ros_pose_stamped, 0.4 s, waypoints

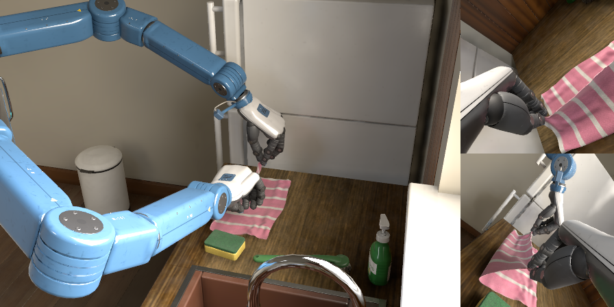R 674 -340 89, 38 22 -90, 64 63 43, 0, tips 18 59 177, 31 73 179, 5 70 177, -18 70 173, -39 73 155. L 858 -157 85, 2 19 -98, -72 69 12, 0, tips 19 -60 177, 32 -73 179, 5 -73 179, -18 -70 173, -39 -73 155. Camera 105 -1440 1001, 38 77 -52, 88 -47 -4
right_pose: {position: {x: 0.6742, y: -0.3399, z: 0.0891}, orientation: {x: 0.387, y: 0.893, z: 0.182, w: 0.136}}
right_gripper: {position: 0.0000}
right_thumb: {thumb_x: 0.0180, thumb_y: 0.0594, thumb_z: 0.1766}
right_index: {index_x: 0.0309, index_y: 0.0735, index_z: 0.1791}
right_middle: {middle_x: 0.0054, middle_y: 0.0704, middle_z: 0.1769}
right_ring: {ring_x: -0.0179, ring_y: 0.0702, ring_z: 0.1729}
right_little: {little_x: -0.0391, little_y: 0.0727, little_z: 0.1549}
left_pose: {position: {x: 0.8577, y: -0.1572, z: 0.0852}, orientation: {x: -0.386, y: 0.918, z: 0.083, w: 0.044}}
left_gripper: {position: 0.0000}
left_thumb: {thumb_x: 0.0188, thumb_y: -0.0604, thumb_z: 0.1766}
left_index: {index_x: 0.0315, index_y: -0.0728, index_z: 0.1789}
left_middle: {middle_x: 0.0053, middle_y: -0.0729, middle_z: 0.1786}
left_ring: {ring_x: -0.0176, ring_y: -0.0700, ring_z: 0.1728}
left_little: {little_x: -0.0392, little_y: -0.0728, little_z: 0.1548}

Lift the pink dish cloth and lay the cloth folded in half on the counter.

right_pose: {position: {x: 0.6942, y: -0.3643, z: 0.0629}, orientation: {x: 0.386, y: 0.900, z: 0.169, w: 0.114}}
right_thumb: {thumb_x: 0.0225, thumb_y: 0.0762, thumb_z: 0.1709}
right_index: {index_x: 0.0291, index_y: 0.0615, index_z: 0.1751}
right_middle: {middle_x: 0.0056, middle_y: 0.0688, middle_z: 0.1761}
right_little: {little_x: -0.0390, little_y: 0.0727, little_z: 0.1549}
left_pose: {position: {x: 0.8801, y: -0.1831, z: 0.0552}, orientation: {x: -0.384, y: 0.918, z: 0.093, w: 0.034}}
left_thumb: {thumb_x: 0.0227, thumb_y: -0.0769, thumb_z: 0.1709}
left_index: {index_x: 0.0294, index_y: -0.0613, index_z: 0.1750}
left_middle: {middle_x: 0.0059, middle_y: -0.0680, middle_z: 0.1763}
left_ring: {ring_x: -0.0176, ring_y: -0.0706, ring_z: 0.1728}
left_little: {little_x: -0.0390, little_y: -0.0732, little_z: 0.1546}
